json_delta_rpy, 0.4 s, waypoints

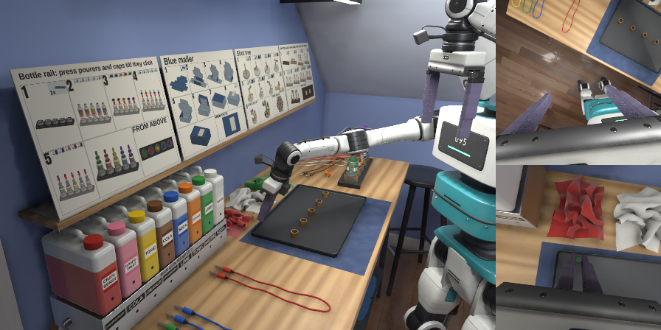R 694 -190 935, 28 -20 -94, -58 -81 0, 15. L 331 173 1337, 0 0 -100, 0 -100 0, 128. Base. Camera 886 967 1548, -11 -93 -34, -99 12 0

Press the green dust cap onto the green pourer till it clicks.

{"right": {"position": {"x": 0.0, "y": 0.0, "z": 3.0}, "grip": 0.06}, "left": {"position": {"x": 0.1, "y": -0.1, "z": 0.0}}, "base": {"forward": -0.3, "left": -0.1, "turn_left": 0.0}}
